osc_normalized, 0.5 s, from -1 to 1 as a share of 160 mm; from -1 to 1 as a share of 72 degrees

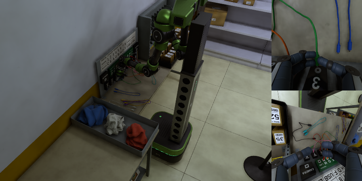R 300 -322 314, 10 46 -88, -24 87 43, 22, tips 0 -20 129, 12 19 131, -12 19 131. L 524 114 75, 9 -16 -98, 12 98 -15, 2, tips 0 10 127, 12 -10 131, -12 -9 132. Base. Camera -433 1564 1490, 35 -66 -67, -88 -48 1

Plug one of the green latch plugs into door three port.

[0.000, 0.000, 0.000, 0.000, 0.000, 0.000, 0.64, 0.000, 0.000, 0.000, 0.000, 0.000, 0.000, 0.000, 0.000, 0.000, 0.039, 0.008, 0.003, -0.005, -0.018, 0.014, 1.00, 0.000, 0.000, 0.000, 0.000, 0.000, 0.000, 0.000, 0.000, 0.000, 0.000, 0.000, 0.000]
